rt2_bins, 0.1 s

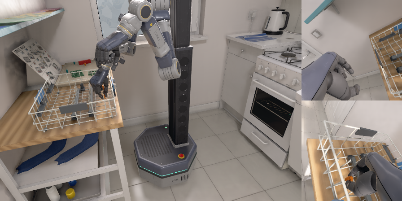R 391 228 886, -1 0 -100, 71 70 -1, 1, tips 15 36 124, 16 58 125, 6 45 63, -10 43 56, -22 42 51. L 345 422 1097, 17 0 -99, -95 -26 -17, 17, tips 15 -24 124, 15 -69 125, 6 -43 75, -10 -41 66, -21 -40 59. Base. Camera 339 1111 1328, -19 -85 -50, -97 25 -6

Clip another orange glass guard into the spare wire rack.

0 128 128 129 128 128 128 255 128 127 129 128 128 128 128 128 128 128 128 128 128 128 128 128 128 128 128 128 128 210 128 128 128 128 128 128 128 128 128 128 128 128 128 128 128 128 128 128
